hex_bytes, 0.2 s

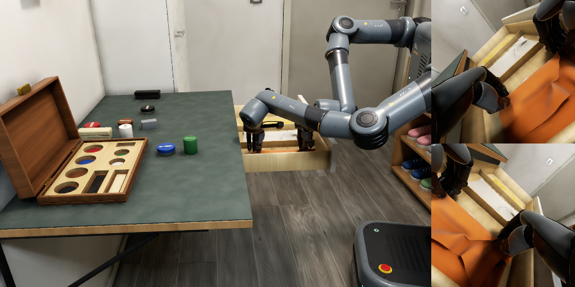R 301 591 1234, 0 100 9, -13 -9 99, 0, tips 20 40 123, 24 56 125, 6 54 123, -14 60 121. L 130 590 1232, 0 100 8, -11 8 -99, 0, tips 20 -40 123, 24 -56 124, 6 -54 123, -14 -59 121. Base. Camera 1296, -2 41 91, 100 4 0

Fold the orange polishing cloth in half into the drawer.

8047E57F68A0818801FFF80080080080080080080080080080080080080881D80676C812801FFF800800800800800800800800800800800800800800800
